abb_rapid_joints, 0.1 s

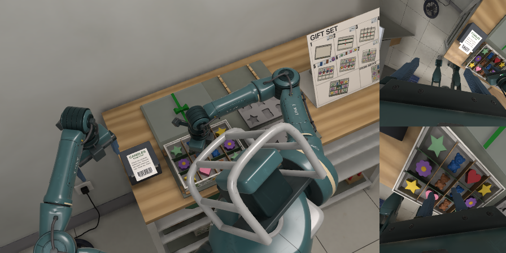R joints 90 45 -95 114 -93 88 38, 411 -169 947, 1 -4 -100, 52 -86 4, 41. L joints 116 32 -88 83 -70 108 -126, 477 158 1189, 0 0 -100, 0 -100 0, 110. Torso joints 404. Base. Camera -156 323 2147, 46 -36 -81, -69 -72 -7
T_ROB_R: MoveAbsJ [90.0,44.9,-94.8,114.2,-93.5,87.5,38.4], vmax, fine, tool0;
T_ROB_R: g_MoveTo 40.9;
T_ROB_L: MoveAbsJ [115.7,32.2,-88.0,82.6,-69.7,107.8,-125.8], vmax, fine, tool0;
T_ROB_L: g_MoveTo 110.0;
Set_torso [404.1];
Set_base [0.0,0.0,0.0];

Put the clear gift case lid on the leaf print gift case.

T_ROB_R: MoveAbsJ [89.4,44.1,-94.2,103.3,-93.0,86.7,19.0], vmax, fine, tool0;
T_ROB_R: g_MoveTo 36.1;
Set_base [0.0,-0.1,0.0];
